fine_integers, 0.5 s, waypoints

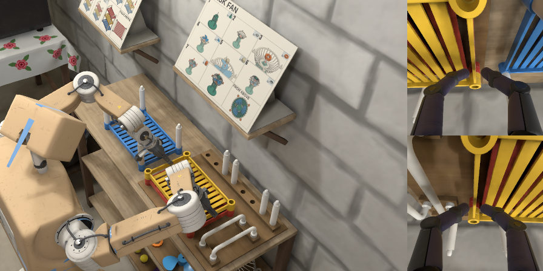R 528 -199 98, 50 0 -87, 0 100 0, 16, tips 0 -17 146, 0 16 146. L 532 103 96, 50 0 -87, 1 100 0, 17, tips 0 17 146, 0 -17 147. Base. Camera -203 -1094 1528, 44 58 -68, 82 -57 4
52784,-19889,9830,61,26183,6,1615,0,-1685,14616,0,1589,14636,53166,10300,9599,58,26172,-53,1714,0,1711,14603,0,-1663,14654,0,0,0

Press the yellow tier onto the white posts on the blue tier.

52757,-20045,9650,77,26132,-16,1691,0,-1663,14619,0,1710,14618,53235,10116,9432,147,26165,-30,1751,0,1741,14556,0,-1622,14647,13,-45,-3
